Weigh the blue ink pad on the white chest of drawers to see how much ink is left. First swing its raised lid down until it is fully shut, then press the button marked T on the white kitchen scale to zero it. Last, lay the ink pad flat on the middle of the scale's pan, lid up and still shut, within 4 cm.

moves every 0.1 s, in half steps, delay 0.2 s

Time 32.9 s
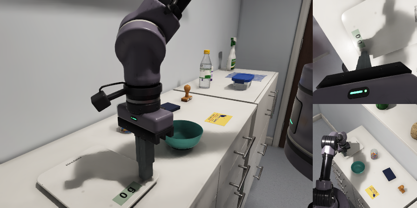C520 R494575338500600499427501569000e550452352

R499506498
hold
R500500500
hold
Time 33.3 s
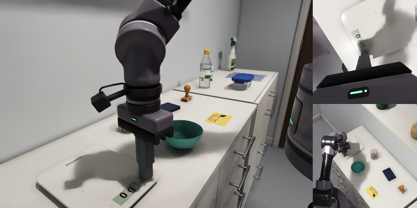C520 R494575338500600499427501569000e550452352

hold
hold
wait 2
R500498500
R498492501
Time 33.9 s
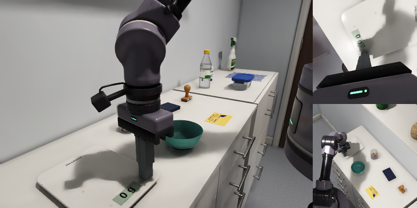C520 R494575338500600499427501569000e550452352

R498488501
R500486500
hold
hold
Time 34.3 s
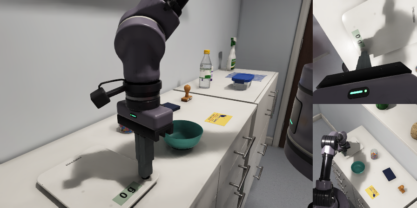C520 R493573338500600499427501569000e550450352

R500500500
hold
R500498500500500500540
R500492500500500500540
R500484500500498500540
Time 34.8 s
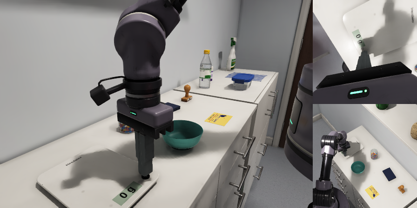C520 R494572338500600499427501569000e551450352

R500472503500498500540
R501458507500500500540
R507444515500502500540
R509436523502500499540
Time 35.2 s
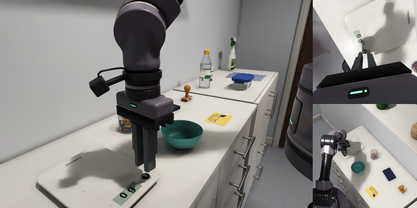C520 R494566339500600499427501568038e552446353

R514436535502500499539
R517444541
R512466529
R503488510
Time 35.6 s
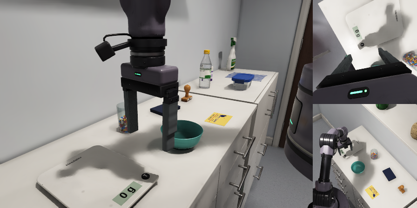C520 R496553346499600499427500569096e558435358

hold
hold
R512484532
R522470563
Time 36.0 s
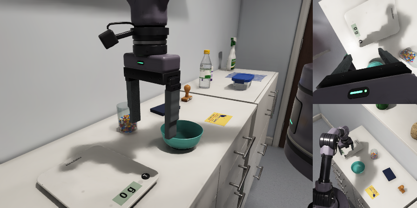C520 R497551347500600499427500569096e559434358

R525468576
R525472576
R522478576
R524484577
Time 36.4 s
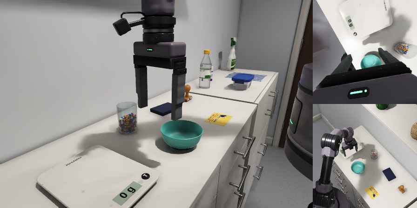C520 R501546360500600499427500569096e562428364

R522488581
R520492583
R519498581
R515500579
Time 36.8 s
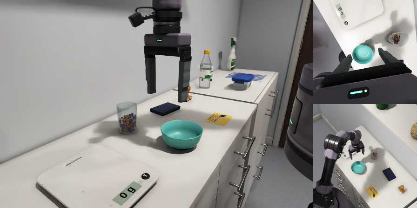C520 R505542377500600499427500569096e567424373

R513500581
R512502582
R510504583
R509508582
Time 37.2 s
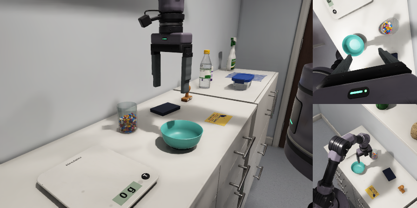C520 R509542395500600499427501569096e568423382

R509510582
R510510583
R509512582
R504514578503500500500
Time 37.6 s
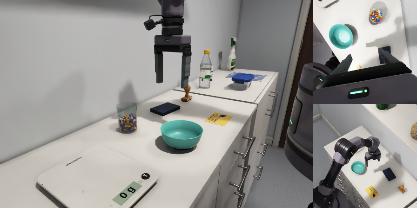C520 R511544415500600499427501569096e569426393

R497520576
R494524576
R493530575
R491536570503500500500
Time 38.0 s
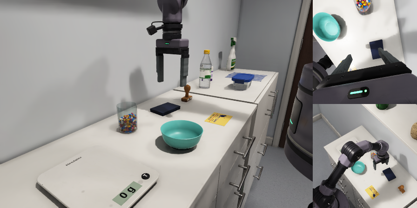C520 R511548430500600499427501568096e568430400

R488546560
R487552550
R490550535
R494544518
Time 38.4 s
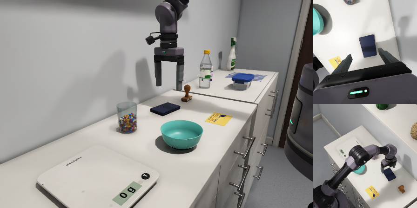C520 R508558446501600499427501568096e563444411

R497534505
R498522501
R500510500
R500504500
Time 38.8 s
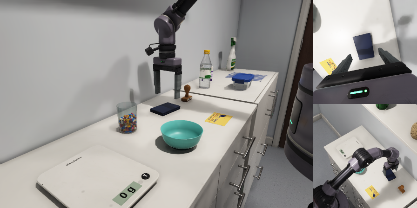C520 R508565448501600500427501568096e561450413

hold
hold
R499506498
R500510497
R502518499
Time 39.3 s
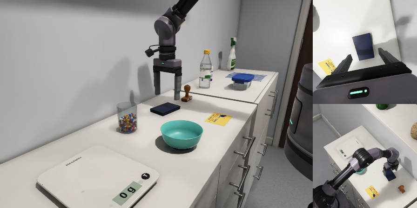C520 R508566448500600500427500569096e561450413

R502524499
R500532500
R502536499
R502534499
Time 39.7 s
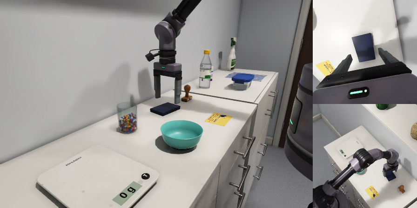C520 R508572448501600500427500569096e560454414

R499526498
R499520498
R499514498
hold
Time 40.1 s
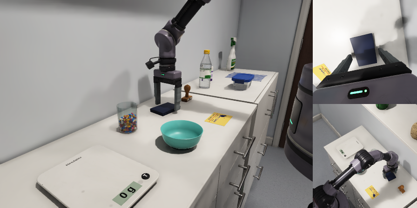C520 R508578447501600500427500568096e559458415

hold
hold
R501500502500500500497
R500500503
R498502504498500501500
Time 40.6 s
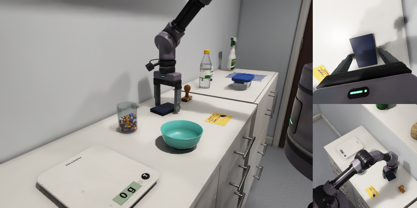C520 R508578447500600500427500569096e558458415

hold
R500504500
R500504500
hold
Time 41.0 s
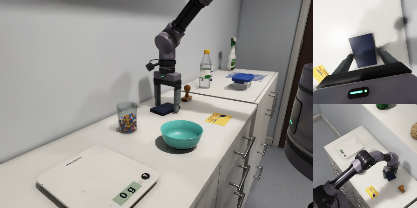C520 R508579448500600500427500569093e559459415

hold
hold
R500500500500500500493
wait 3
R500500500500500500493
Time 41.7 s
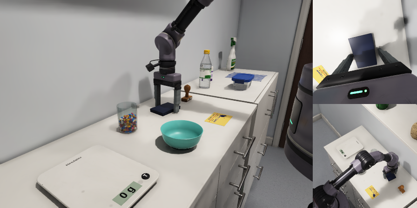C520 R508579448500600500427500569093e558459415

hold
R500500500500500500493
hold
R500500500500500500493
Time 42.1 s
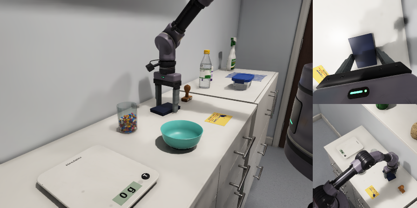C520 R508579448500600500427500569073e558459415

hold
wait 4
R502494499
R502486499
R502472499
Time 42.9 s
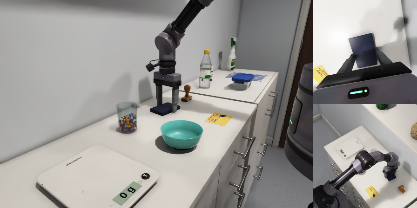C520 R508579448500600500427500569073e558459415

R503462497
R504448492500498500500
R504444489
R504462492
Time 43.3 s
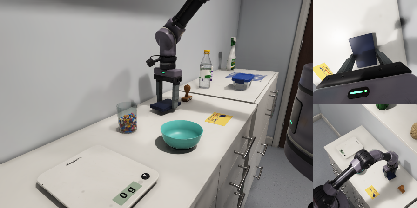C520 R508573447499600500427500568073e561452414

hold
hold
hold
R505470490500498500500
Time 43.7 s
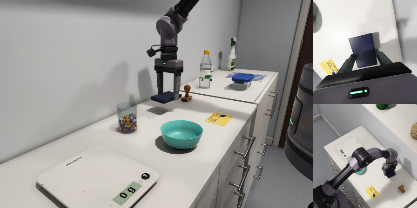C520 R509566446499600500427500568073e562448412

R510442481500496500500
R514436470
R512442461500498497500
R510448453
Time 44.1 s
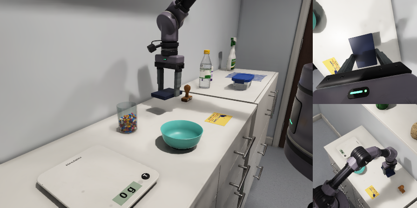C520 R510558443499600500425499567073e565440409

R509454443499498498500
R507460437497496500500
R500466435
R493474433499498498500
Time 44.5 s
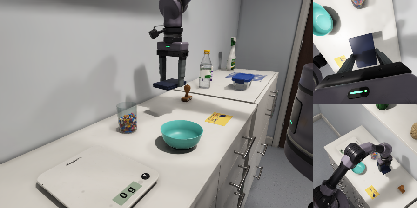C520 R512547433499600501424499566073e569430401

R489480431
R487484429499498498500
R484486429
R482488429497498500500
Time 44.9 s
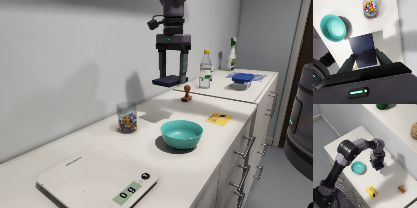C520 R511543420500600501424500564073e569426395

R480490430498496501500
R476494431
R473500431
R470504434499498498500
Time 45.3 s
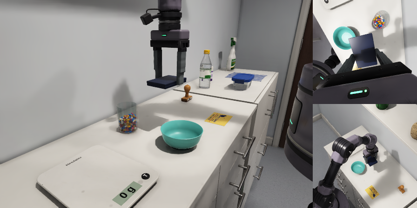C520 R507540402500600501422500563073e568424385

R468504435
R466504435498498501500
R464506436498496501500
R465508438
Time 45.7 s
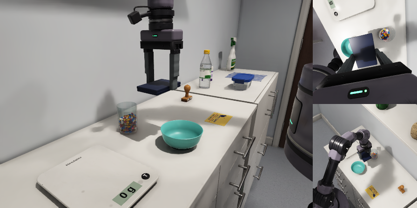C520 R501540390501600501422501562073e565426380

R464510439498498501500
R464510439
R459510440500498503500
R461516441
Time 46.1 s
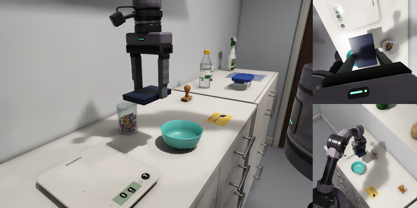C520 R494542376501600501420501560073e560431373

R461520441498496501500
R461522444
R457524447
R457528450498498501500
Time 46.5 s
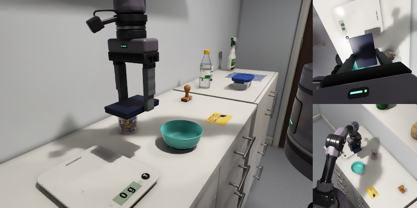C520 R485545362501600501419500559073e555439366

R459534451
R461540457500498503500
R464546460
R467552468498498504500
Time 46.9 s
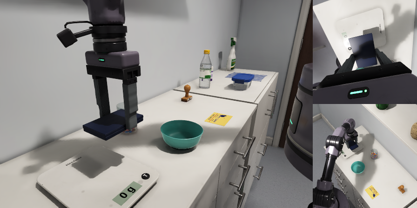C520 R477551351502600500418501558073e548452360

R474556475497496503500
R481550484
R488540492
R494530500
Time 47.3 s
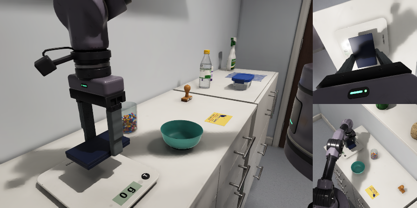C520 R470564343501600500417501556073e544472356

R498520501501500502500
R498510501
hold
hold
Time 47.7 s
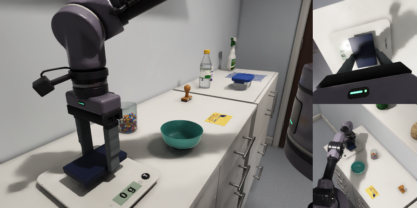C520 R469569342501600500417500556073e543475355

hold
R500502500
R497508500
R496512501
R498512501
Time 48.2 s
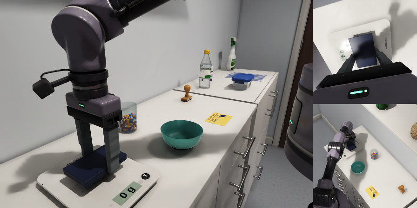C520 R469570342500600500417500556073e543477355

R498510501498500501500
R500508500
R500508500
R500508500
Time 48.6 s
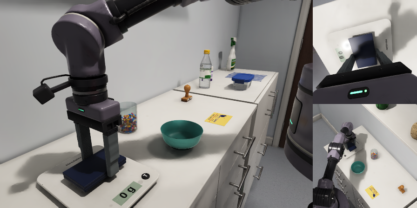C520 R468573342500600500417500556073e543479356

R500506500
R500504500
hold
R498502501
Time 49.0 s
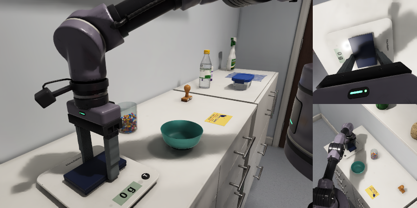C520 R468574342500600500417500556073e543480355

R498502501
R499502498
R500502497
hold
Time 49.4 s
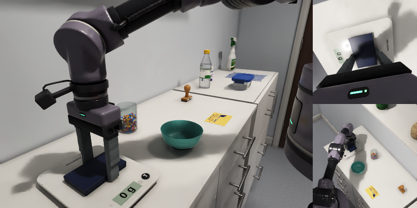C520 R468575343500600500417500556073e543481356

R501502502
R500500500
hold
hold
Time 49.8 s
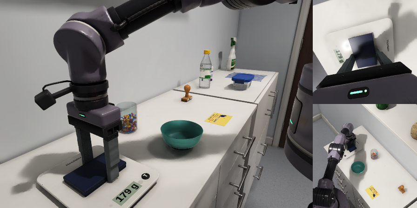C520 R468575342500600500417500556073e543481355

hold
hold
hold
R500500500500500500537
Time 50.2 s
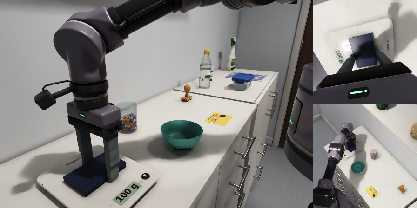C520 R468575342500600500417500556073e543481355

hold
hold
hold
hold
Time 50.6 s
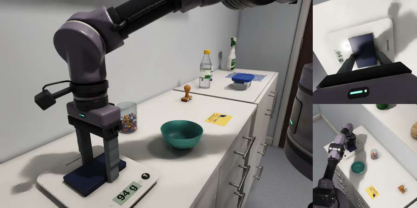C520 R468575342500600500417500556073e543481355

hold
hold
hold
hold
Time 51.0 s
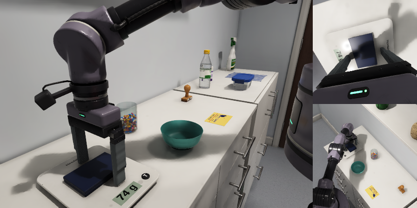C520 R468575342500600500417500556110e543481355

hold
R501494502
R501486502
R500474500
R502464499
R504452499502498499500
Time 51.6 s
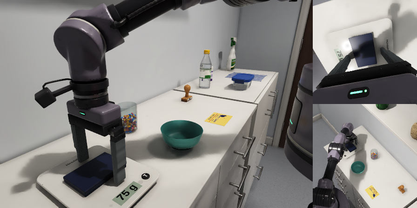C520 R468573342500600500417500556110e543479356

R507442499
R511436501
R514434501
R517436499
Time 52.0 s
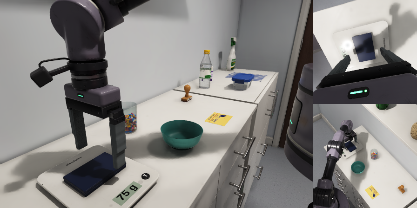C520 R469562342500600500417500555110e544467355

R519440497
R519450497
R520462499
R517474499
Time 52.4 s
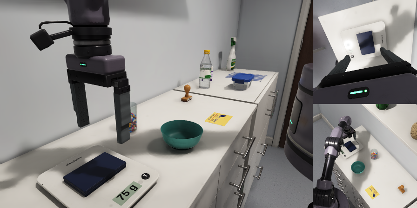C520 R472549342500600500417500555110e547457356

R512482498
hold
hold
hold
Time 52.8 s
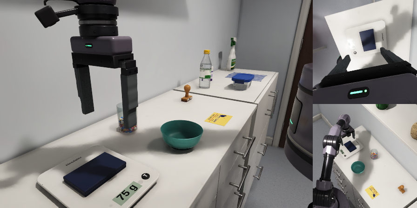C520 R476543342500600500417500555110e550449356

hold
hold
hold
hold
